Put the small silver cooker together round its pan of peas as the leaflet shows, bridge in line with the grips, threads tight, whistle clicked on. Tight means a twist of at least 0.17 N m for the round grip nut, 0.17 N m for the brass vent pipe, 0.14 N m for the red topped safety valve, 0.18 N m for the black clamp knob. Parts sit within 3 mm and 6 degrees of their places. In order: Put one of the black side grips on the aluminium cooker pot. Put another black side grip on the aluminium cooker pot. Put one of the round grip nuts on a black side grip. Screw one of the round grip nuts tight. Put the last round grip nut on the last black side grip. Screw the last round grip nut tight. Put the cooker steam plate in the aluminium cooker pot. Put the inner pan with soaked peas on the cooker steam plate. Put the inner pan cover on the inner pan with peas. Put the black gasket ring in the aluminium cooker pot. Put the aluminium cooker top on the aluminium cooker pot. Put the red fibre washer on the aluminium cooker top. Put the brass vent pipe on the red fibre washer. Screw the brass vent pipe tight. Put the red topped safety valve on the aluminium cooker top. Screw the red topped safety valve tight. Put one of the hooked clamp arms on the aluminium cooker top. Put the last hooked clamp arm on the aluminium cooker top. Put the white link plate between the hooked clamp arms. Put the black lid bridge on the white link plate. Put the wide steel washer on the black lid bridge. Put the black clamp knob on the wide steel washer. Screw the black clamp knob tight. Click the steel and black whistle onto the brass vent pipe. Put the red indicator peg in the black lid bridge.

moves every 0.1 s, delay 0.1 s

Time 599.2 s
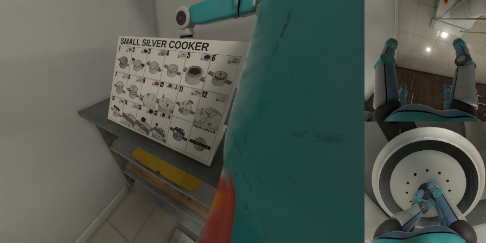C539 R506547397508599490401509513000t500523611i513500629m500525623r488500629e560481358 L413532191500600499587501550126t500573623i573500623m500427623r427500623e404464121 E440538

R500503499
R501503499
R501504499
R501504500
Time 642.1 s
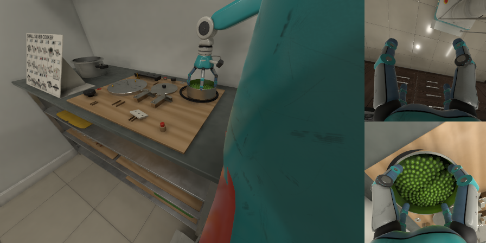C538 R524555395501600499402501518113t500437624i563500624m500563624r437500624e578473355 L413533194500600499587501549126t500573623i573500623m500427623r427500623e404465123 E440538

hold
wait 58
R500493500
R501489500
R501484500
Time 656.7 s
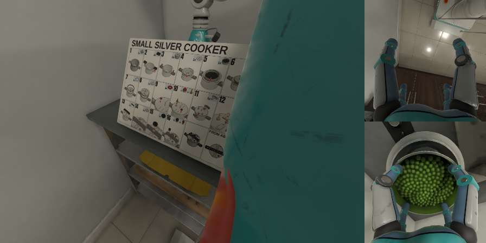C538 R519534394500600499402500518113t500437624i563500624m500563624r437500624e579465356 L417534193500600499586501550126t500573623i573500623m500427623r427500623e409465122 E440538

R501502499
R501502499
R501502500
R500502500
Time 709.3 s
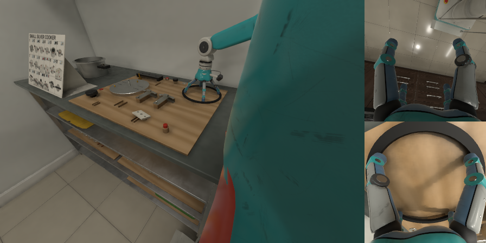C538 R521569398498600501400498505126t500413614i587500614m500587614r413500614e572489351 L409533190500600499587501550126t500573623i573500623m500427623r427500623e401465120 E440538

Rt500493495i505500497r494500496
Rt500492494
Rt500491493m500508494
hold
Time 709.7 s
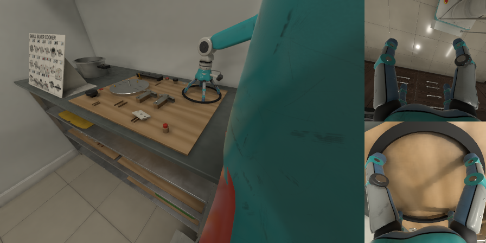C538 R521569398498600501400498505126t500413613i587500614m500587615r413500615e572489351 L409533190500600499587501550126t500573623i573500623m500427623r427500623e401465120 E440538

hold
Ri504500497
hold
hold
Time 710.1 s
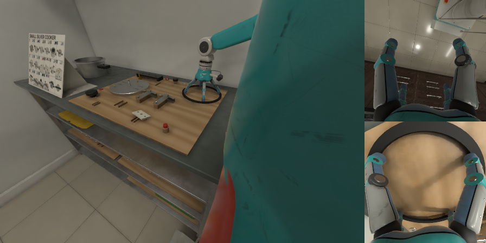C538 R521569398498600501400498505126t500413613i587500614m500587615r413500615e572489351 L409533190500600499587501550126t500573623i573500623m500427623r427500623e401465120 E440538

hold
hold
hold
hold
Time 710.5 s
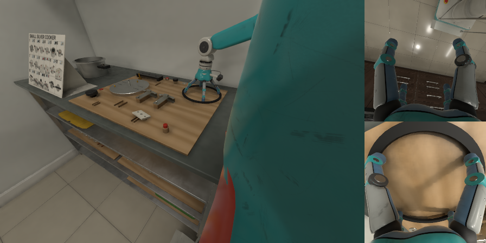C538 R521569398498600501400498505126t500413613i587500614m500587615r413500615e572489351 L409533190500600499587501550126t500573623i573500623m500427623r427500623e401465120 E440538

hold
hold
hold
hold
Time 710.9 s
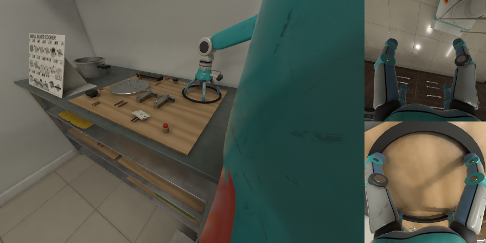C538 R521569398498600501400498505126t500413613i587500614m500587615r413500615e572489351 L409533190500600499587501550126t500573623i573500623m500427623r427500623e401465120 E440538

hold
hold
hold
hold
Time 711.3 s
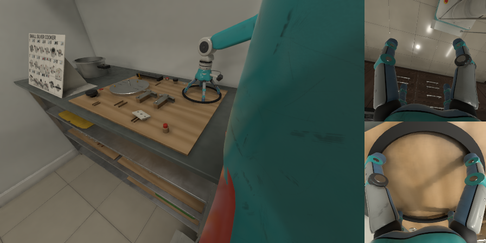C538 R521569398498600501400498505126t500413613i587500614m500587615r413500615e572489351 L409533190500600499587501550126t500573623i573500623m500427623r427500623e401465120 E440538

hold
R500497500
R500496500500500499500
R500495500
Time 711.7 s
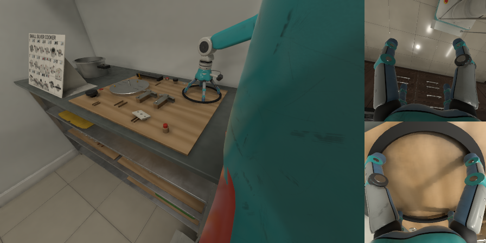C538 R521569398498600501400498505126t500413613i587500614m500587615r413500615e572489351 L409533190500600499587501550126t500573623i573500623m500427623r427500623e401465120 E440538

R501495500499499499500
R501495500
R501495500499500498500
R501494499
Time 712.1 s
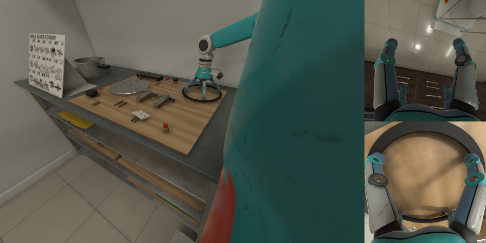C538 R522568398500600500400500504126t500413613i587500614m500587615r413500615e572488351 L409533190500600499587501550126t500573623i573500623m500427623r427500623e401465120 E440538

hold
R500496500
R500497500499500499500
hold
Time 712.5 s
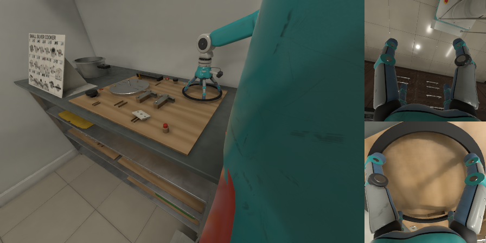C538 R522566398501600500400501504126t500412613i587500614m500587615r413500615e571487351 L409533190500600499587501550126t500573623i573500623m500427623r427500623e401465120 E440538

R500499500500500500500
hold
hold
hold
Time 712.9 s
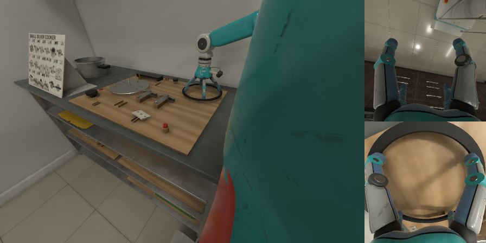C538 R522566398502600499400502504126t500412613i587500614m500587615r413500615e571488351 L409533190500600499587501550126t500573623i573500623m500427623r427500623e401465120 E440538

hold
hold
hold
hold
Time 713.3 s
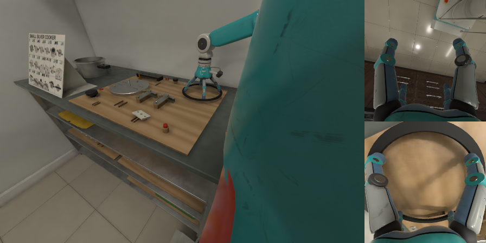C538 R522567398502600499400502504126t500412613i587500614m500587615r413500615e571488351 L409533190500600499587501550126t500573623i573500623m500427623r427500623e401465120 E440538

hold
hold
hold
hold
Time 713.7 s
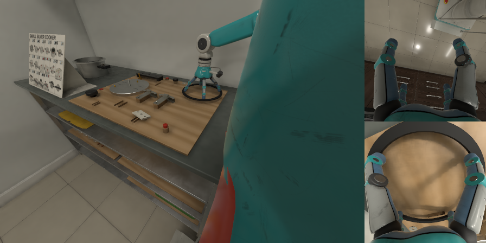C538 R522567398502600499400502504126t500412613i587500614m500587615r413500615e571488351 L409533190500600499587501550126t500573623i573500623m500427623r427500623e401465120 E440538

hold
hold
hold
hold
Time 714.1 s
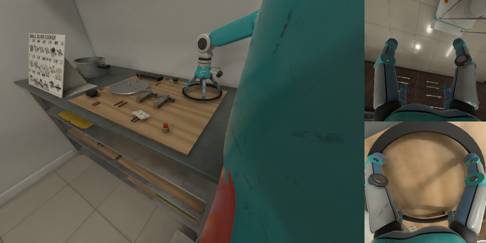C538 R522567398502600499400502504126t500412613i587500614m500587615r413500615e571488351 L409533190500600499587501550126t500573623i573500623m500427623r427500623e401465120 E440538

hold
hold
hold
hold
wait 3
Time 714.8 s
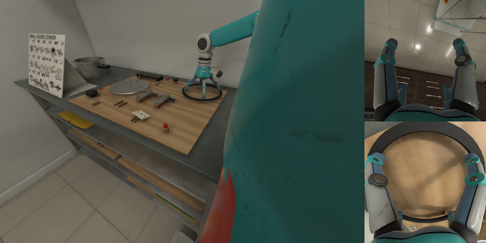C538 R522566398502600499400502504126t500412613i587500614m500587615r413500615e571488351 L409533190500600499587501550126t500573623i573500623m500427623r427500623e401465120 E440538

hold
hold
hold
hold
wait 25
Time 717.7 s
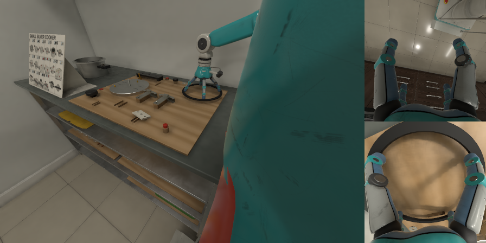C538 R522567398502600499400502504126t500412613i587500614m500587615r413500615e571488351 L409533190500600499587501550126t500573623i573500623m500427623r427500623e401465120 E440538

hold
hold
hold
hold
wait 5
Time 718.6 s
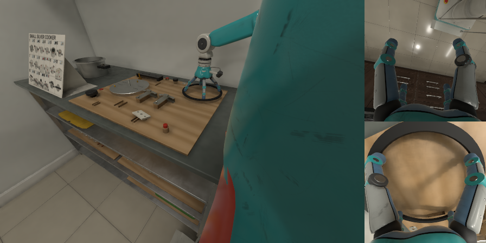C538 R522566398502600499400502504126t500412613i587500614m500587615r413500615e571488351 L409533190500600499587501550126t500573623i573500623m500427623r427500623e401465120 E440538

hold
R501492500
R501486500
R501480501
R501476500
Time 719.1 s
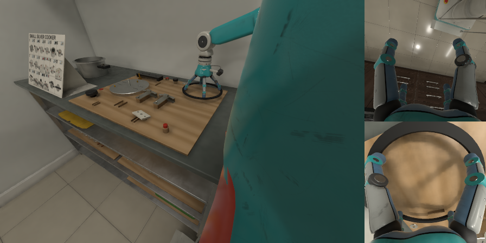C538 R522564398502600499400502504126t500412613i587500614m500587615r413500615e572486351 L409533190500600499587501550126t500573623i573500623m500427623r427500623e401465120 E440538

R500473499
R499473497
R498473495
R496474494
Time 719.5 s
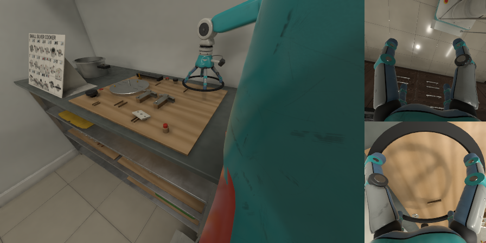C538 R521552398502600499400502504126t500412613i587500614m500586615r413500615e574477352 L409533190500600499587501550126t500573623i573500623m500427623r427500623e401465120 E440538

R494474494
R492475493
R491475492
R492476492
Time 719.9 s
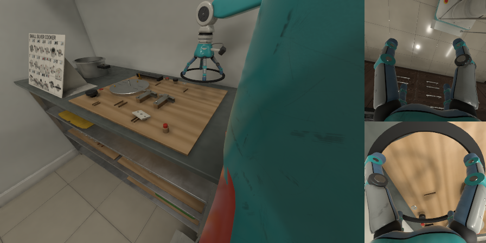C538 R519543395502600499400502504126t500412613i587500614m500586615r413500615e574472352 L409533190500600499587501550126t500573623i573500623m500427623r427500623e401465120 E440538

R493480493
R495485495
R498491497
hold
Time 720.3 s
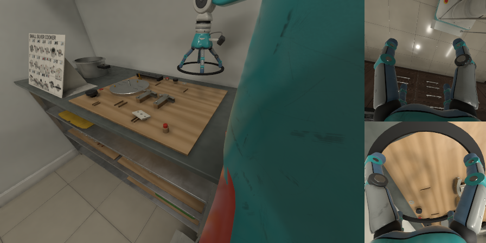C538 R516535392502600499400502504126t500412613i587500614m500586615r413500615e574468352 L409533190500600499587501550126t500573623i573500623m500427623r427500623e401465120 E440538

hold
hold
B501500500
B505500500
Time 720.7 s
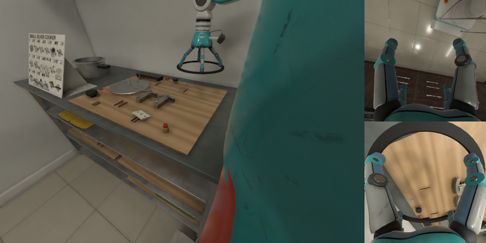C538 R515535392502600499400502504126t500412613i587500614m500586615r413500615e574467352 L409533190500600499587501550126t500573623i573500623m500427623r427500623e401465120 E440538

L500499500 B510500500
B516500501
B522500501
B527500501
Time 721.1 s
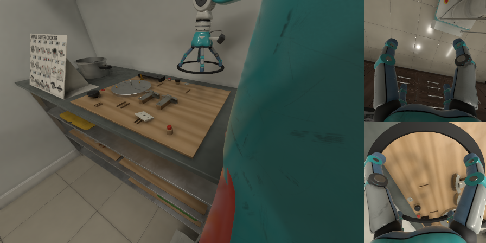C539 R516534395502600499400502503126t500412613i587500614m500586615r413500615e576467355 L412533192499600499586501551126t500573623i573500623m500427623r427500623e405465121 E440538

B533500502
B538500502
B543500503
B548500503
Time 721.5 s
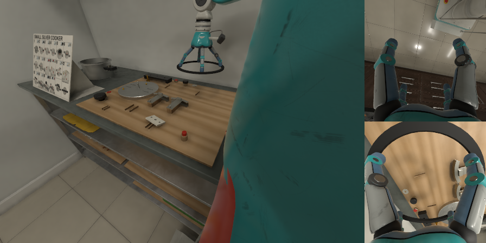C538 R517535395502600499400502504126t500412613i587500614m500586615r413500615e578467354 L412534193499600499586501550126t500573623i573500623m500427623r427500623e406465121 E440538

B552500504
B556501504
B559501505
B563501503
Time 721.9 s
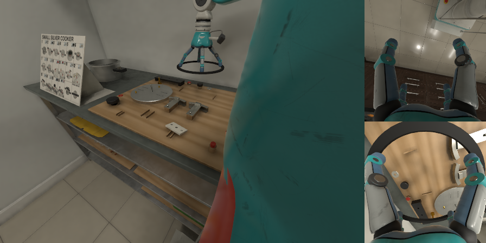C538 R511535396502600499400502503126t500412613i587500614m500586615r413500615e570467356 L407534193500600499586501551126t500573623i573500623m500427623r427500623e400465122 E440538

R501498499 B566501502
B568501501
B571501500
B572501500
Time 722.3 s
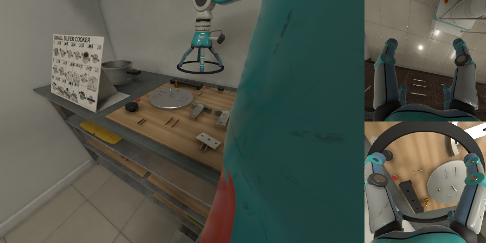C538 R516536396502600499400502504126t500412613i587500614m500586615r413500615e578469355 L411535194500600499586501551126t500573623i573500623m500427623r427500623e407466122 E440538

B573501500
B573501500
B574501500
B573501499
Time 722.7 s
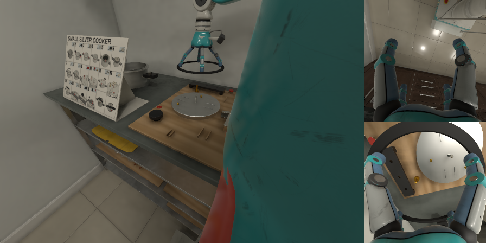C538 R517535397502600499400502504126t500412613i587500614m500586615r413500615e579468355 L412534194500600499586501550126t500573623i573500623m500427623r427500623e407466122 E440538

B573501499
B572501499
B570501500
B568501500
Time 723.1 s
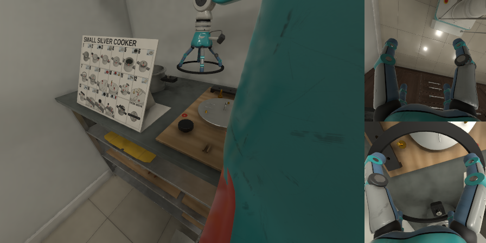C538 R516537392502600499400502504126t500412613i587500614m500586615r413500615e578470350 L411536190500600499586501550126t500573623i573500623m500427623r427500623e406468118 E440538

B566501499
B563501498
B559501498
B556501498
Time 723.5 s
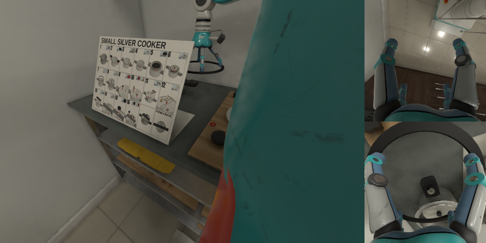C537 R516533396502600499400502504126t500412613i587500614m500586615r413500615e578466354 L410532194500600499587501550126t500573623i573500623m500427623r427500623e405464122 E440538

B552501497
B547500496
B543500496
B538500496
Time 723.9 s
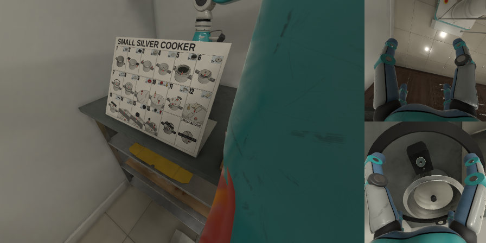C538 R517535396502600499400502503126t500412613i587500614m500586615r413500615e579468355 L414534193500600499586501551126t500573623i573500623m500427623r427500623e408466122 E440538

B533500496
B528500496
B522500496
B516500496
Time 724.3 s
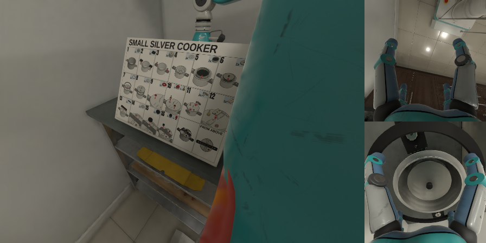C539 R521533400502600499400502504126t500412613i587500614m500586615r413500615e580466359 L415532198500600499587501550126t500573623i573500623m500427623r427500623e408464127 E440538

B510500496
B505500497
hold
hold
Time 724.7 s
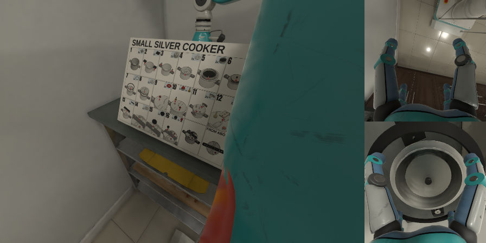C538 R519536394502600499400502504126t500412613i587500614m500586615r413500615e578469354 L413535192500600499586501550126t500573623i573500623m500427623r427500623e406466121 E440538

hold
hold
hold
hold
